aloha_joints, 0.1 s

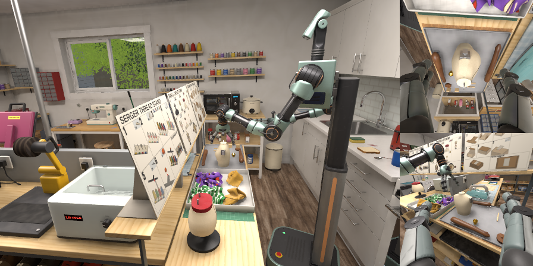R joints -33 33 109 137 -43 -25, 390 -196 260, 64 77 0, 77 -64 0, 126, tips 0 -75 146, 12 74 147, -12 74 147. L joints 22 0 91 16 -104 -153, 551 168 204, 13 -27 -95, 93 37 2, 126, tips 0 73 145, 12 -71 147, -12 -72 147. Torso joints 931. Base. Camera 12 1424 692, 47 -83 -29, -88 -48 -4
[0.376, -0.002, 1.589, 0.286, -1.816, -2.678, 1.00, 0.000, 0.073, 0.145, 0.012, -0.071, 0.147, -0.012, -0.072, 0.147, -0.580, 0.570, 1.902, 2.397, -0.743, -0.443, 1.00, 0.000, -0.075, 0.146, 0.012, 0.074, 0.147, -0.012, 0.074, 0.147, 0.931, 0.000, 0.000, 0.000]

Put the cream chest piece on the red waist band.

[0.376, 0.022, 1.583, 0.314, -1.810, -2.677, 1.00, 0.000, 0.073, 0.145, 0.012, -0.072, 0.147, -0.012, -0.072, 0.147, -0.579, 0.550, 1.919, 2.354, -0.734, -0.417, 1.00, 0.000, -0.075, 0.146, 0.012, 0.074, 0.147, -0.012, 0.074, 0.147, 0.931, -0.003, -0.033, -0.002]
